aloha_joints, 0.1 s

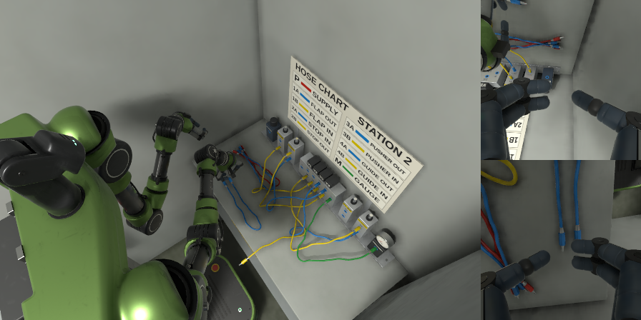R joints -60 31 60 -37 -75 -111, 435 269 73, 0 0 -100, -100 7 0, 24, tips 0 -21 130, 12 20 130, -12 20 131. L joints 31 -11 143 -19 -84 -115, 418 420 274, 57 0 -82, 0 100 0, 24, tips 0 21 130, 12 -20 131, -12 -20 131. Torso joints 708. Base. Camera 212 -380 1277, 22 48 -85, 83 -54 -10
[0.545, -0.191, 2.504, -0.330, -1.473, -2.003, 0.19, 0.000, 0.021, 0.130, 0.012, -0.020, 0.131, -0.012, -0.020, 0.131, -1.050, 0.546, 1.044, -0.641, -1.306, -1.937, 0.19, 0.000, -0.021, 0.130, 0.012, 0.020, 0.130, -0.012, 0.020, 0.131, 0.708, 0.000, 0.000, 0.000]

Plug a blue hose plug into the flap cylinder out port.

[0.545, -0.188, 2.505, -0.330, -1.475, -2.004, 0.19, 0.000, 0.022, 0.130, 0.012, -0.021, 0.131, -0.012, -0.020, 0.131, -1.049, 0.545, 1.052, -0.640, -1.310, -1.940, 0.19, 0.000, -0.021, 0.130, 0.012, 0.020, 0.130, -0.012, 0.019, 0.130, 0.683, 0.000, 0.000, 0.000]
